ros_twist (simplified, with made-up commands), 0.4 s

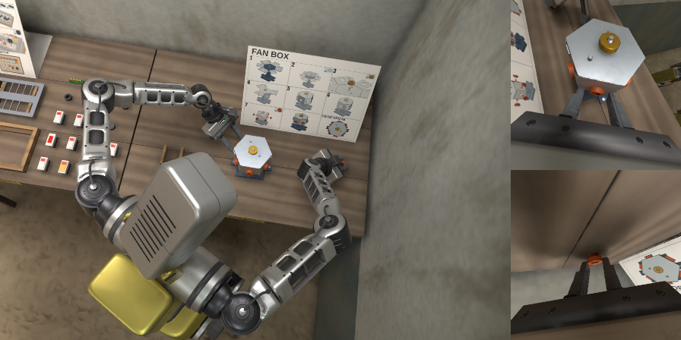R 651 -199 24, 69 -32 -64, 42 91 0, 25. L 458 120 93, -1 -67 -75, -100 2 0, 42. Base. Camera 54 -214 1353, 28 17 -95, 61 -79 4

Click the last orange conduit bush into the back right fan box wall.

right_twist: {linear: {x: -0.021, y: 0.045, z: 0.056}, angular: {x: 0.20, y: 0.30, z: 0.04}}
right_gripper: {position: 0.000}
left_twist: {linear: {x: 0.000, y: 0.044, z: 0.027}, angular: {x: 0.07, y: 0.00, z: 0.09}}
left_gripper: {position: 0.042}
cmd_vel: {linear: {x: 0.000, y: 0.000}, angular: {z: 0.000}}
